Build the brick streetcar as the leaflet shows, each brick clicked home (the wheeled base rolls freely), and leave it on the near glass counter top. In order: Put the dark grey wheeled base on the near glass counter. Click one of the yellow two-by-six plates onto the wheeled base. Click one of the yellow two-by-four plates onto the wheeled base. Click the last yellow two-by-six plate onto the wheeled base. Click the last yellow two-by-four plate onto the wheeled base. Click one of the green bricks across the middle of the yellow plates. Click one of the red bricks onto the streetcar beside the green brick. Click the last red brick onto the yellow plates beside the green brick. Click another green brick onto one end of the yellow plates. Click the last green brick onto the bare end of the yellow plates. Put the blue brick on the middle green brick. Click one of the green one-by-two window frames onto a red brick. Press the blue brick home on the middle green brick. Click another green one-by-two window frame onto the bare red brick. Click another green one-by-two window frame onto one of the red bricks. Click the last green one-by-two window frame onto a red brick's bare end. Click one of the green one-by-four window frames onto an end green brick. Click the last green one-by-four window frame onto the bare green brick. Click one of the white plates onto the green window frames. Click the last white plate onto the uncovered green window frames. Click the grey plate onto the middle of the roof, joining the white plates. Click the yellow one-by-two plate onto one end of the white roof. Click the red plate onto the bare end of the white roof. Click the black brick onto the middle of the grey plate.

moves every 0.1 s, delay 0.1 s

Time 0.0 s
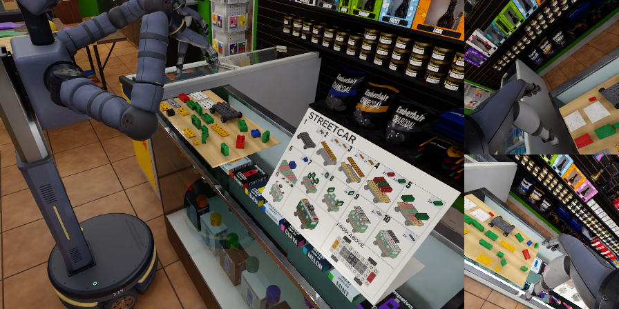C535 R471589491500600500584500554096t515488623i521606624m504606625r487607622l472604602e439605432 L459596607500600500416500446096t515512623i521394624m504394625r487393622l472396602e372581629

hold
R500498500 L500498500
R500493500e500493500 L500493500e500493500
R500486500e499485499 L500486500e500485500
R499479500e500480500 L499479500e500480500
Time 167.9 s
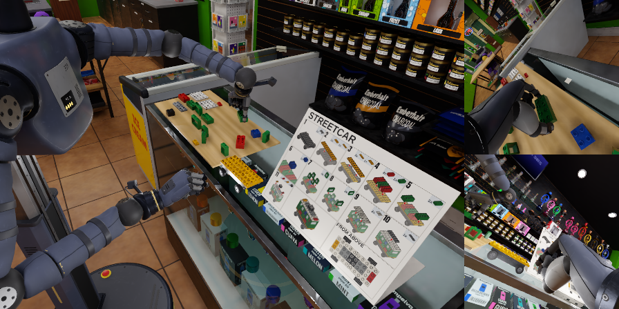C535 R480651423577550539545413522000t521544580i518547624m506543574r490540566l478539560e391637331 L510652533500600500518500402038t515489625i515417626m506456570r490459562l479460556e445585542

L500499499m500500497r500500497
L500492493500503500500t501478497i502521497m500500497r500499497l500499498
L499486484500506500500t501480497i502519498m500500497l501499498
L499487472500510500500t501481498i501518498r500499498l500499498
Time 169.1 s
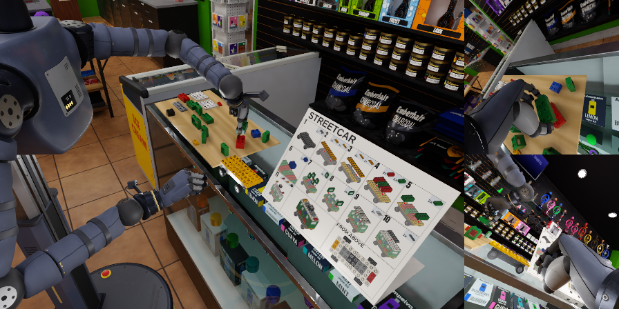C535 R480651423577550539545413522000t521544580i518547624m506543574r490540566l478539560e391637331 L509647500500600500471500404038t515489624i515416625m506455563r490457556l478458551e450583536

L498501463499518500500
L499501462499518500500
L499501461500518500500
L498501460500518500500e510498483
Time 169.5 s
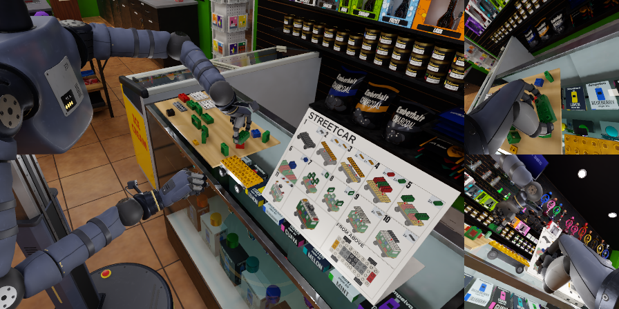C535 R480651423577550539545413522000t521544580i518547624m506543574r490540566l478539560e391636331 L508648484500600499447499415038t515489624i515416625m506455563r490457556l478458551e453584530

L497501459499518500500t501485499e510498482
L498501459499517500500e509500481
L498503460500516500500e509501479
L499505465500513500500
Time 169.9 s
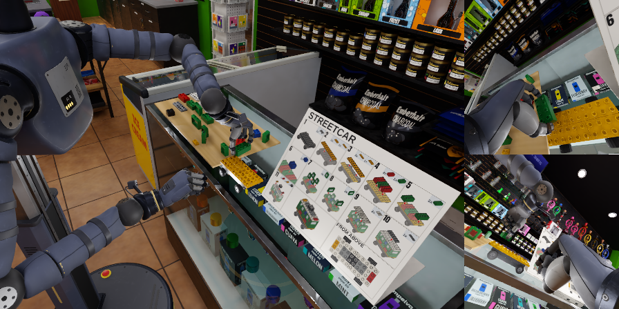C535 R480651423577550539545413522000t521544580i518547624m506543574r490540566l478539560e391637331 L507648466499600499427499432039t515490625i515416625m506455563r490457556l478458551e457583523

L499508471499510500500
L499511481499507500500
L499511489499505499500
L500507496
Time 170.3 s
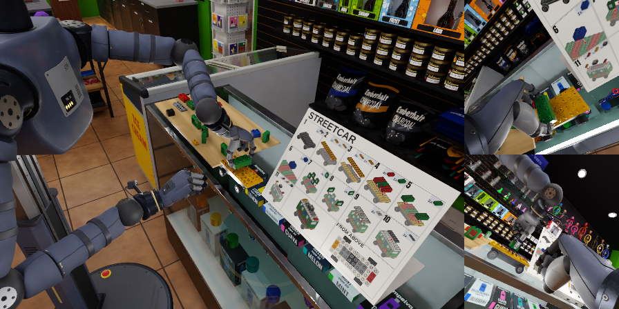C535 R481651423577550539545413522000t521544580i518547624m506543574r490540566l478539560e391637331 L507652454499600499417498445039t515490625i515417625m506455563r490457556l478458551e460585515

L500503499500501500500
hold
hold
L500500500501499500500
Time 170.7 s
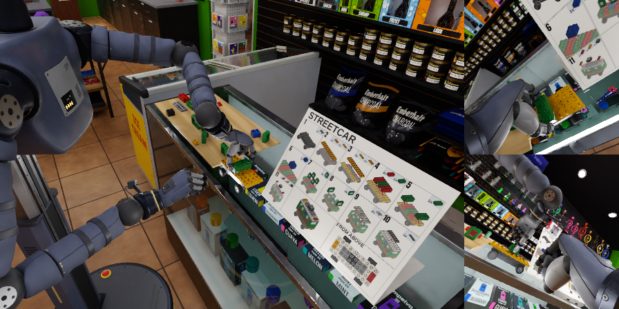C535 R480651423577550539545413522000t521544580i518547624m506543574r490540566l478539560e391637331 L507654453499600499415499447039t515490625i515417625m506455563r490457556l478458551e460587515

hold
L500501500501499499500
hold
L499502500
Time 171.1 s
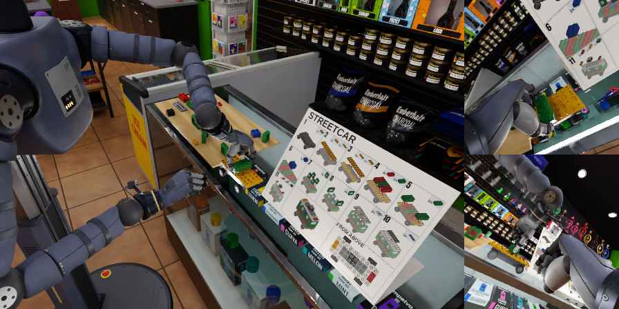C535 R480651423577550539545413522000t521544580i518547624m506543574r490540566l478539560e391637331 L507654453500600500416500446039t515490625i515417625m506455563r490457556l478458551e460587514

L500502500
L500503500
L500502500
hold
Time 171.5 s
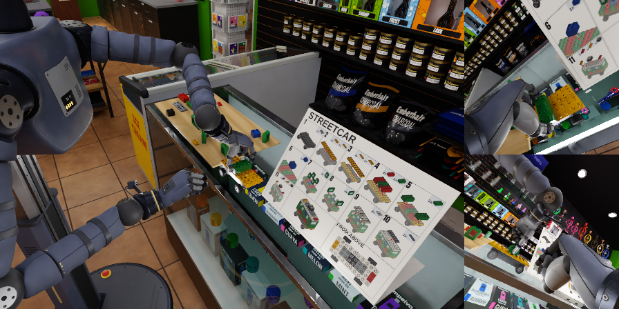C535 R480651423577550539545413522000t521544580i518547624m506543574r490540566l478539560e391637331 L507655453500600500416500446039t515490625i515417625m506455563r490457556l478458551e460587513

hold
hold
L500502500t502474496i501524496m500500501r500500501
L500503500t503462491i503536491l500501501
L500504500t504458489i504540489
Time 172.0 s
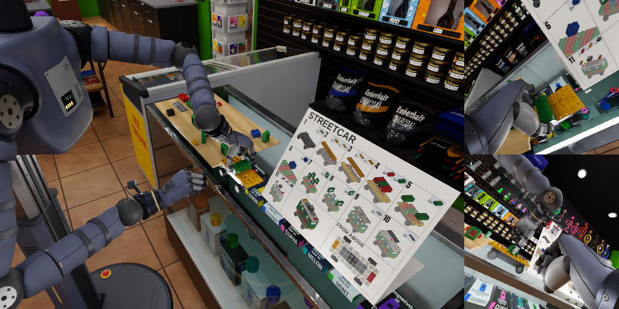C535 R480651423577550539545413522000t521544580i518547624m506543574r490540566l478539560e391637331 L507655453500600500416500446039t515490625i515417625m506455563r490457556l478458551e460587513

L499506501m500500499r499500499l501500500
L499509501l500499499
L499511502
L499514502
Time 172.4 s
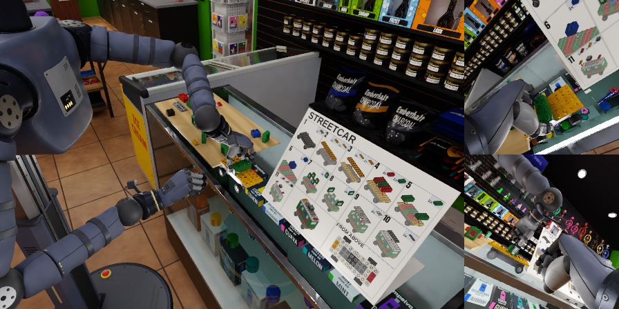C535 R480651423577550539545413522000t521544580i518547624m506543574r490540566l478539560e391637331 L507655452501600500416501446037t514489624i513417625m506455563r490457556l478458551e460588513

L499516502
L499517502
L499516502500499502500
L499515502
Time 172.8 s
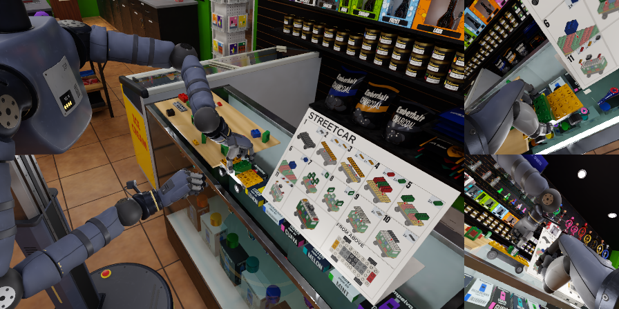C535 R480651423578550539545413522000t521544580i518547624m506543574r490540566l478539560e391637331 L507656453501600500416501446037t514489624i513417625m506455563r489457556l478458551e460589513

L499510501
L500502500e501497499
L500498500
L500496500
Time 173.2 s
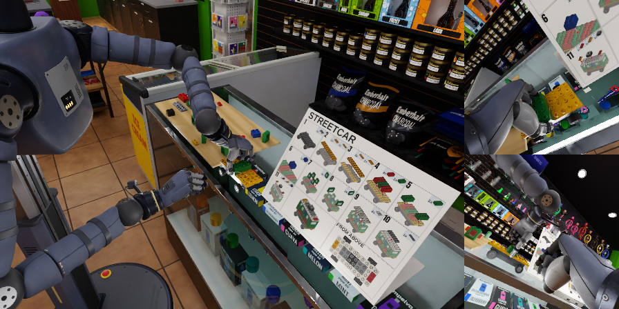C535 R480651423577550539545413522000t521544580i518547624m506543574r490540566l478539560e391637331 L507658453500600500416500446037t515489624i513417625m506455563r489457556l478458551e460589513

L500496500
Lt502458489r500499500
hold
hold
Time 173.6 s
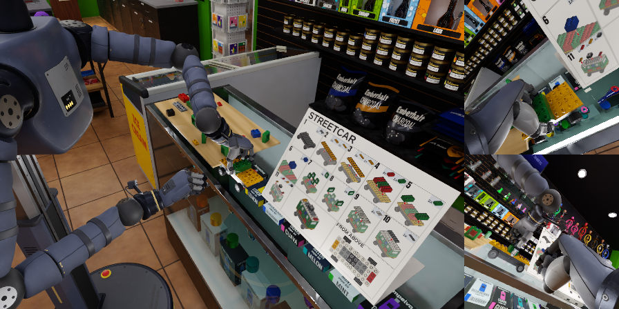C535 R480651423577550539545413522000t521544580i518547624m506543574r490540566l478539560e391637331 L507657453499600500416499445038t516489625i513418625m506455563r490457556l478458551e460588513

Lt500478497i503521498
Lt501500500i500501500
Lt500501500i500499500
Lt500502500i500498500
Lt500503500i500497500
Lt500508499i501493500m500501503r500502502l500501501
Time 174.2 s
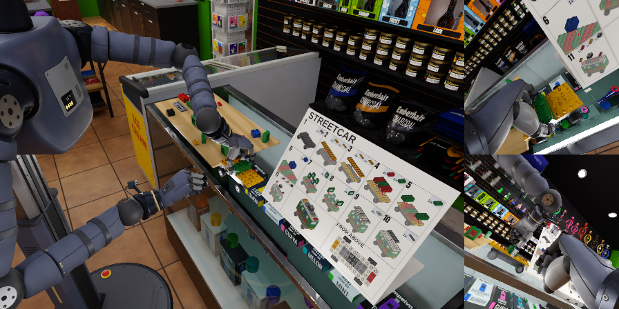C535 R480651423577550539545413522000t521544580i518547624m506543574r490540566l478539560e391636331 L507657453499600500416499445042t516492625i513415625m506455563r490457556l478458551e460588513

Lt499507499i501493500m500501506r500501504l501502504
Lt499503500i502498500m500500506r500502506l501501503
L500499500m500500506r500501503l501501505
L500498500t499498500m500500505r500500502
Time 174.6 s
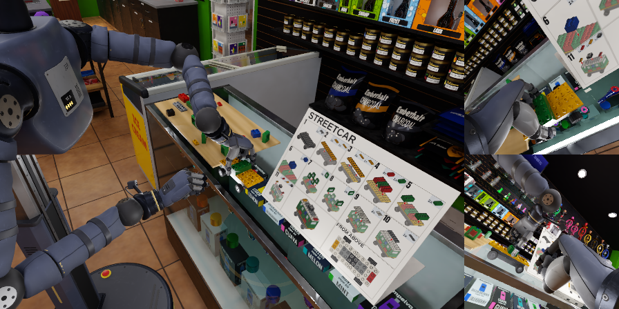C535 R480651423577550539545413522000t521544580i518547624m506543574r490540566l478539560e391636331 L507657453499600500416499445051t516499624i514409625m506456569r490459561l478459554e460588513

L500495500m500500504r500500502l500500503
L500491500t500499500l500500502
L500485500r500500502
L500478500m500500501r500500502
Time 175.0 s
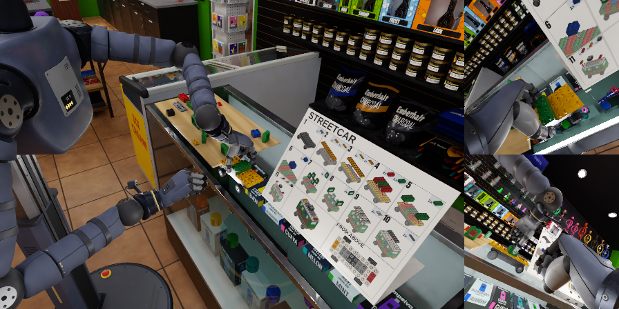C535 R480651423577550539545413522000t521544580i518547624m506543574r490540566l478539560e391636331 L507654453499600500416499445049t515497624i515410625m506456573r490459563l478460558e460587513

L500478506500498500500r500500502
L500485515500494500500l501501501
L500491525500489500500r500501501e497492513
L501495533500485500500
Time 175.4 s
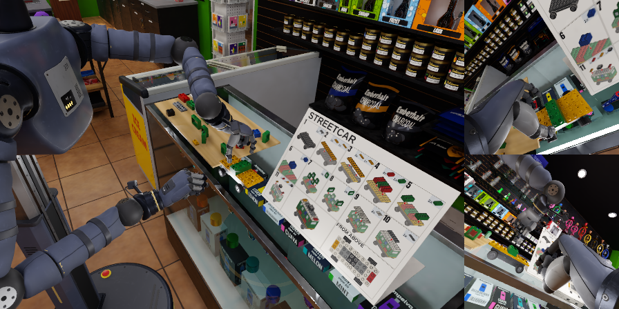C535 R480651423577550539545413522000t521544580i518547624m506543574r490540566l478539560e391636331 L507646457500600500420499440049t515497624i515410625m506456574r490459565l479461559e460584516

L501498537500483500500
L501500535500482500500
L500500533501481500500
L501500532501481500500
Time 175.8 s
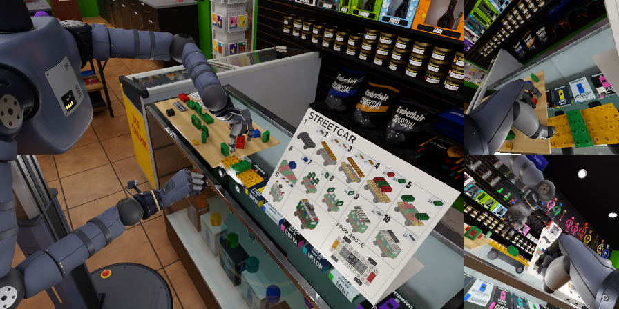C535 R480651423577550539545413522000t521544580i518547624m506543574r490540566l478539560e391637331 L507645472500600499437499422049t515497624i515410625m506456574r490460566l479461560e457583523

L501500531500481500500e495499510
L501500531500482500500
L501500533501482500500
L500501534501481500500
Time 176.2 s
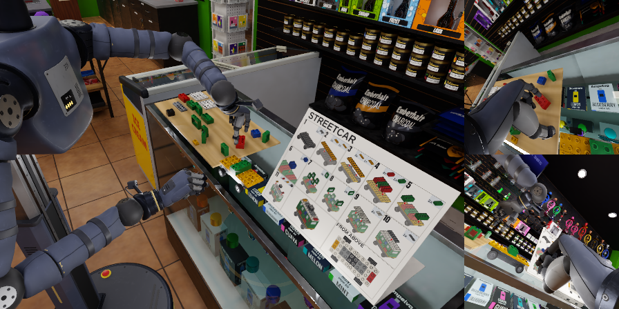C535 R480651423577550539545413522000t521544580i518547624m506543574r490540566l478539560e391636331 L508645485500600500461500408049t515497624i515410625m506456574r490460566l479461560e455583528

L500503533500482500500
L501505531500485500500
L501508526500488500500
L500511517500491500500
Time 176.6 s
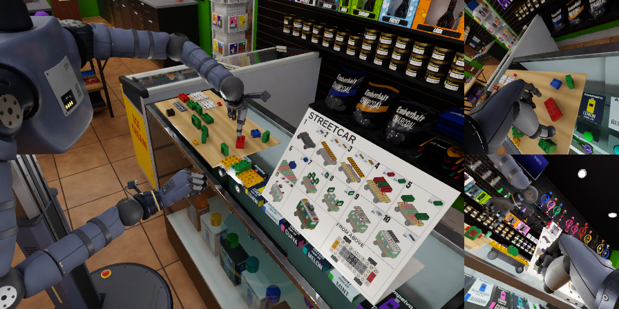C535 R480651423577550539545413522000t521544580i518547624m506543574r490540566l478539560e391636331 L508647499500600500485500401049t515497624i515410625m506456574r490460566l479461560e452585532

L500510509500495500500
Le501500499
hold
hold
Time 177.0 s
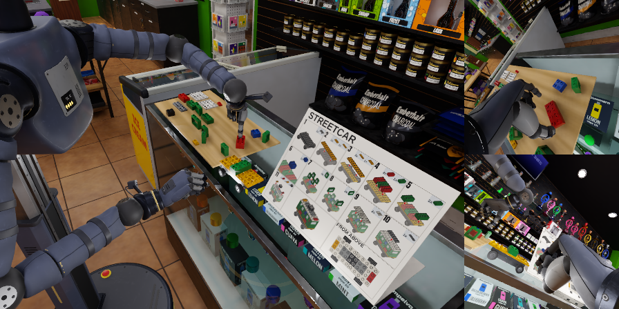C535 R481651423577550539545413522000t521544580i518547624m506543574r490540566l478539560e391636331 L508650503500600500491500400049t515497624i515410625m506456574r490460566l479461560e451586533

hold
L499511500
L499522500
L499527500501500501500
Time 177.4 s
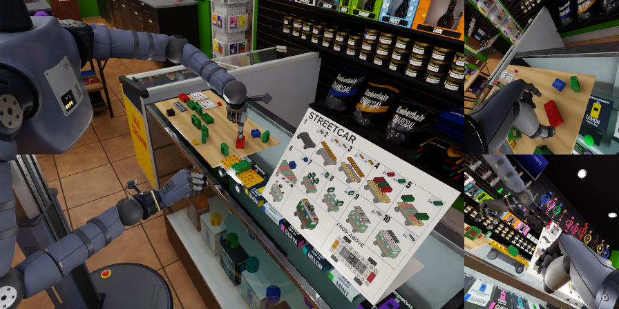C535 R480651423577550539545413522000t521544580i518547624m506543574r490540566l478539560e391636331 L508653503500600500491500400049t515497624i515410625m506456574r490460566l479461560e451587533

L500525500
L500520500500500500500
L499514500e500503498
L499507500
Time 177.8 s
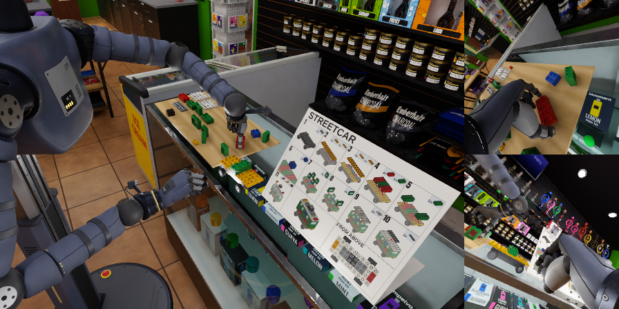C535 R481651423577550539545413522000t521544580i518547624m506543574r490540566l478539560e391636331 L508663503500600500491500400049t515497624i515410625m506456574r490460566l479461560e451592531

hold
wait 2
Lt500495500i500506500
hold
Lt500495500i500506500
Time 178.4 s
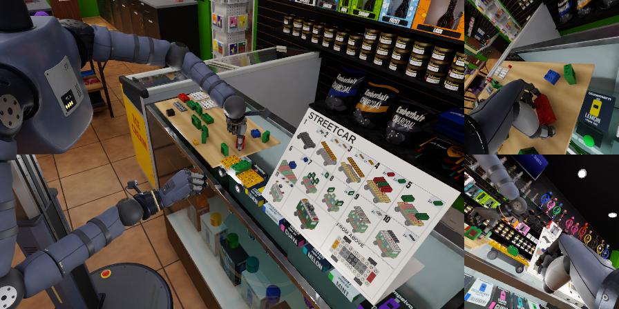C535 R480651423577550539545413522000t521544580i518547624m506543574r490540566l478539560e391636331 L508664502500600500491500400047t515496624i515411625m506456574r490460566l479461560e451592530

Lt500495500i500504500
Lt500491500i501509500m500500499
Lt501475497i502525496m500500497r500499498l500499498
Lt500496500i500505500m500501500r500499500l501500500
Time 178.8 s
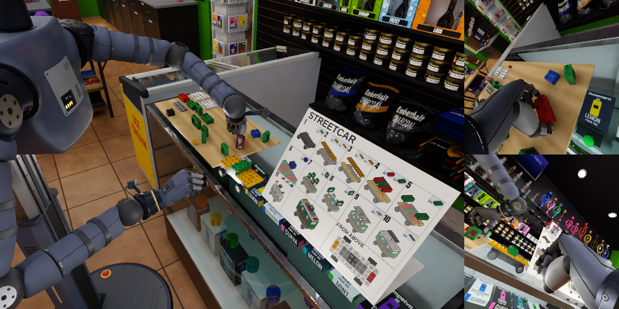C535 R480651423577550539545413522000t521544580i518547624m506543574r490540566l478539560e391636331 L508664503500600500491500400036t515489624i515419625m506456574r490460566l479461559e451592530

Lt501483498i502517498m500500499r500500498l501500499
Lt502475496i503524496m500500497r500500497l501500497
Lt501482498i502518498m500500497l501500497
Lt500486499i500514499m500500497r500500497
Lt500490499i500510499m500500497r500500497l500500498
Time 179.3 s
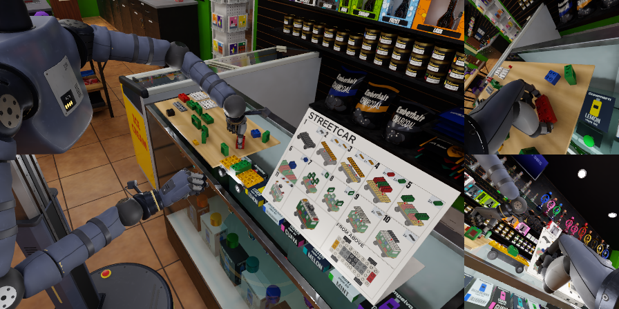C535 R480651423577550539545413522000t521544580i518547624m506543574r490540566l478539560e391636331 L508663502500600500491500400034t515488624i516421625m506456570r490459562l479461556e451592531

L500501501t500492499i500508499m500500497l500500498
L500498501t500493499i500507499m500500497r500499497l500499498
L500492500t500494500i500505500m500499498r500499499
L500484500t500496500i500504500m500500501r500499501
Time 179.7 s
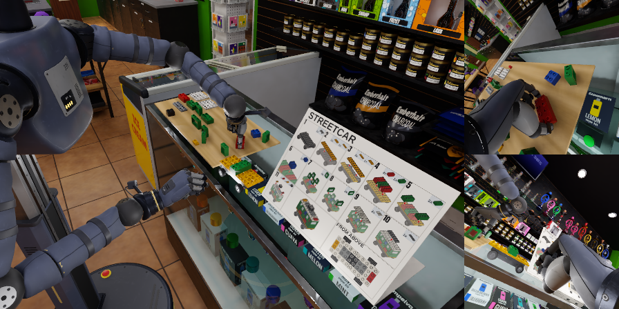C535 R480651423577550539545413522000t521544580i518547624m506543574r490540566l478539560e391636331 L508663503500600500491500400035t515488624i515420625m506456567r490459559l478461554e451592531

L500477500i501504500m500500502r500500502l501500501
L500474500t501496500i501504500m500500503r500500503l501500502
L500479500m500500503l500500503
L500489500t500496500i500504500m500500503r500501502
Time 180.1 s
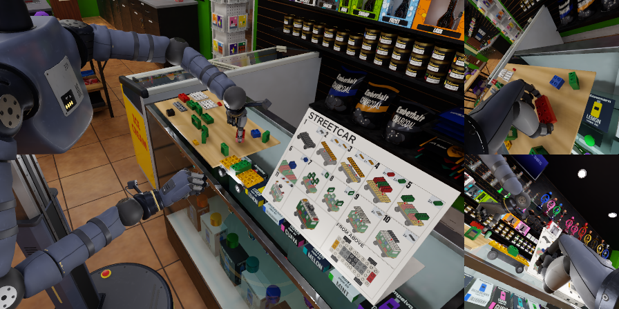C535 R480651423577550539545413522000t521544580i518547624m506543574r490540566l478539560e391636331 L508655503500600500491500400037t515490624i515419626m506456568r490459561l479460555e451588533

Lt500492500i500508499
Lt500488500i501513499m500500499r500500499l500500499
Lt501481498i502519497m500500497r500499498l500500498
L500494497500501500500t501478497i502520497r500500497
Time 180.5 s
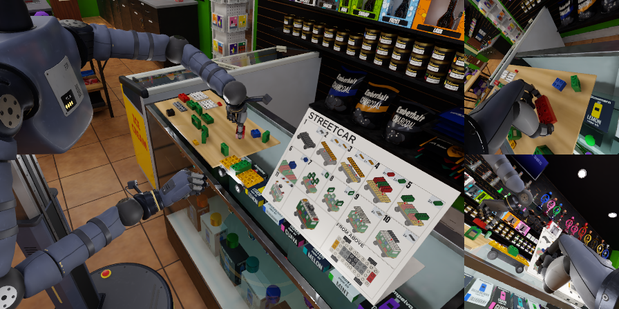C535 R481651423577550539545413522000t521544580i518547624m506543574r490540566l478539560e391636331 L508652503500600500491500400039t515491624i515418625m506456570r490459562l478460557e451587533

L499484493500505500500t501480498i501519498m500500497r500500497l501499498
L498479484500510500500t501481498i501518498m500500497l501499498
L496483475500514500500t501482498i501517498m500500497r499499497l501499498e505489497
L495489468500518500500m500500497l500500498e506491494
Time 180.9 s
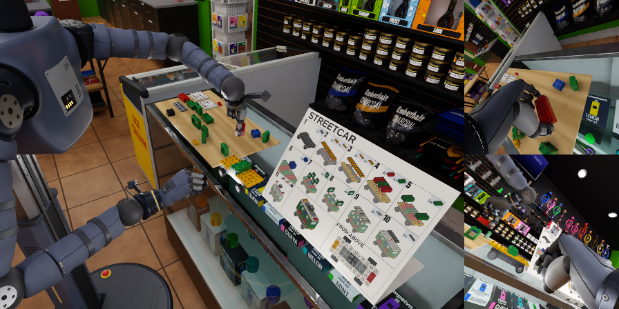C535 R481651423577550539545413522000t521544580i518547624m506543574r490540566l478539560e391636331 L507647499500600500484500401039t515491624i515418625m506456566r490459559l479459554e451585533

L495495468499519500500t501483498i502517498m500499498l500500498e505495494
L496498469499519501500i502516498m500499498r500499499l500499498
L496500471500519501500
L496500471499519500500t501484499r500499499
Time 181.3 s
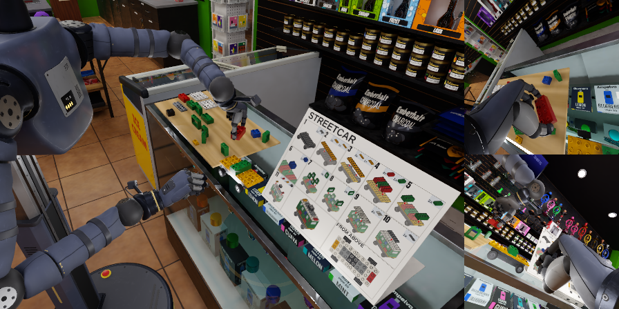C535 R480651423577550539545413522000t521544580i518547624m506543574r490540566l478539560e391637331 L505644486499600500458500409039t515491624i515418625m506455563r490458557l478459551e453582531

L495500470499519500500
L495501469499519500500
L495504468500519500500e506498489
L496510470500518500500
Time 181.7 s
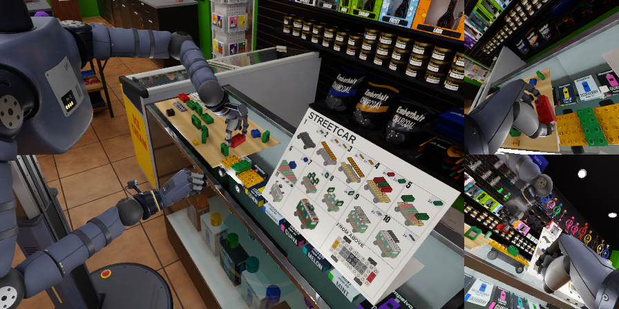C535 R480651423577550539545413522000t521544580i518547624m506543574r490540566l478539560e391637331 L504644473499600499434499425039t515491624i515418625m506455563r490457556l478458551e455582527

L497516473499516500500
L497520481499511500500
L498519491499506500500
L499514497
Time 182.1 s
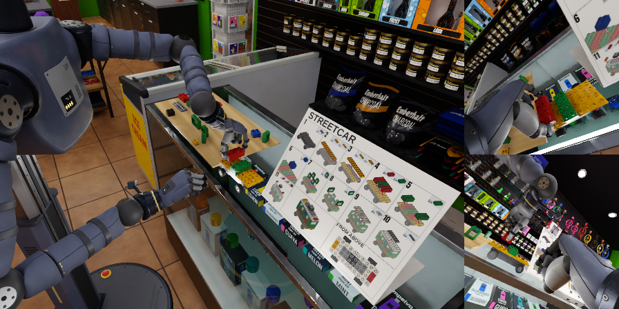C535 R480651423577550539545413522000t521544580i518547624m506543574r490540566l478539560e391637331 L502650462499600500419499441040t515491624i515418625m506455563r490457556l478458551e457585523

L500506500500500500500
L500501500
hold
hold
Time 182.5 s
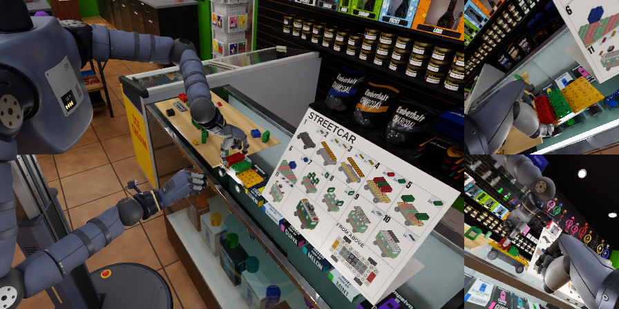C535 R480651423577550539545413522000t521544580i518547624m506543574r490540566l478539560e391637331 L502654461499600499418498443040t515491624i515418625m506455563r490457556l478458551e457587522

L500500498
L501500497500499500500
L502501496
L502502497
L501502499
